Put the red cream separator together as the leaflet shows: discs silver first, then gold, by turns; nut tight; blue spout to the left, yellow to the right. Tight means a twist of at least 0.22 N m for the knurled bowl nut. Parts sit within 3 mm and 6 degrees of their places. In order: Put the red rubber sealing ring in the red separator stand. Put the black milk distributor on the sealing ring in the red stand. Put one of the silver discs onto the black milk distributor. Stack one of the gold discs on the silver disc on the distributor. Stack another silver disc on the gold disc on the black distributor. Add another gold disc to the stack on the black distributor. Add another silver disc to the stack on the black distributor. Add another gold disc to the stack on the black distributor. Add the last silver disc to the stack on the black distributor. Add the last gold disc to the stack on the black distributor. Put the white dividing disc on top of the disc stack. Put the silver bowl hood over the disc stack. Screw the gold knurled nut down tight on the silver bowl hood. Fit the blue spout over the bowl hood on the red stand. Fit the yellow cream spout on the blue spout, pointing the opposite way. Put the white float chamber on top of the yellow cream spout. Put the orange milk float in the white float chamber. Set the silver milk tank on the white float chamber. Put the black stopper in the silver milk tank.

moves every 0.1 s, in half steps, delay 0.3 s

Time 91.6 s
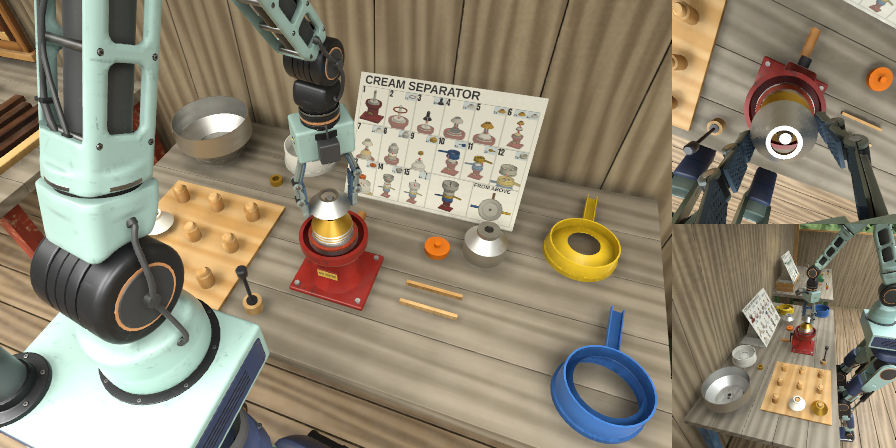C547 R486647404500600501596500529078e457509356

R501528502
R501526502
R501524502
R500518500
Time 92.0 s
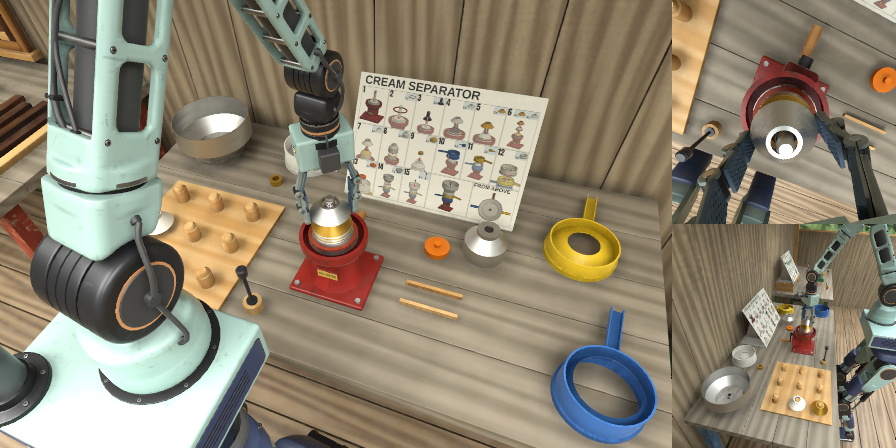C547 R486653404500600500596500529078e459511360

R500512500
hold
hold
R500502500
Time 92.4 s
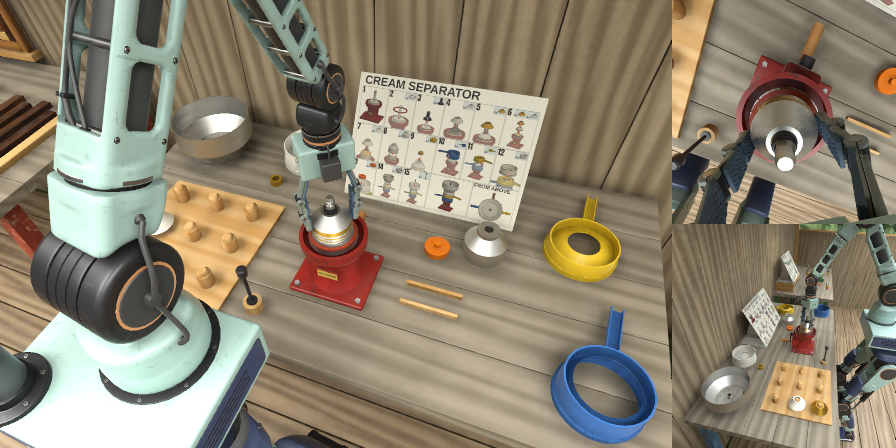C547 R486657404500600500596500529078e461513363

R500502500500500500514
R500502500500500500513
hold
hold
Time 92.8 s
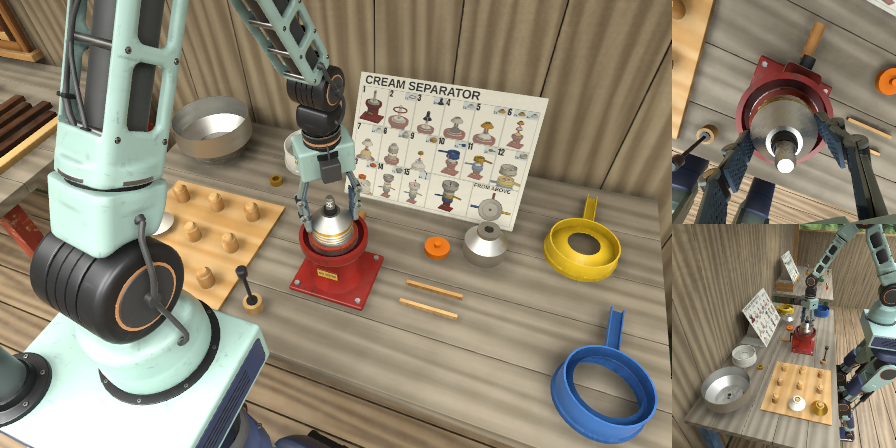C547 R486658404500600500596500529079e461514364

R500496500
R501480502
R503458501
R498428501
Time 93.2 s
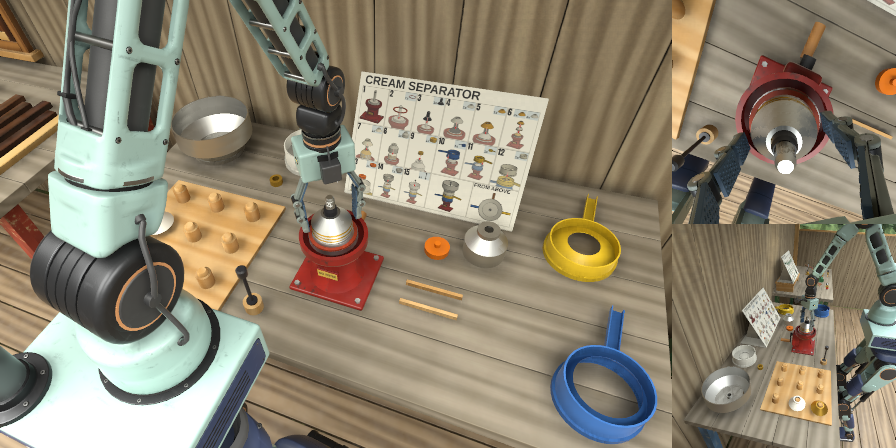C547 R486658404500600500596500529092e461514364

R487410501
R459424505
R432450512
R410484512
